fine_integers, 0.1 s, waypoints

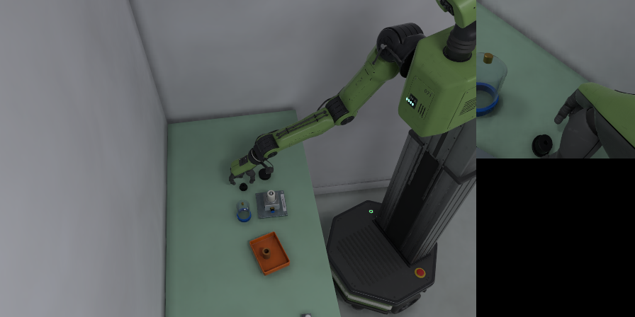R 545 -316 43, 0 0 -100, 92 -40 0, 34, tips 15 13 125, 15 80 126, 6 44 74, -10 41 66. Camera 883 552 1478, -21 -55 -81, -89 45 -7
54526,-31598,4337,-26245,-17220,5,3426,1489,1297,12488,1514,8048,12564,597,4397,7385,-975,4053,6563

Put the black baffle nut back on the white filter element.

54527,-31602,2137,-26091,-17485,-2,3523,1495,1304,12490,1516,8059,12564,593,4409,7356,-969,4066,6449
